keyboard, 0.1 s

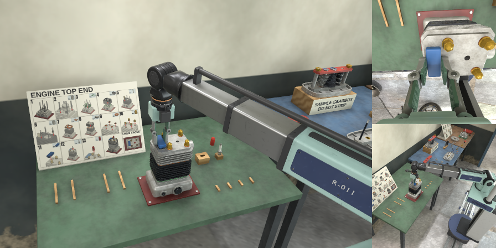R -39 620 874, 0 100 0, 93 0 37, 24. Base. Camera 850, 4 54 84, 100 -8 0

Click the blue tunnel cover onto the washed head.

> x12
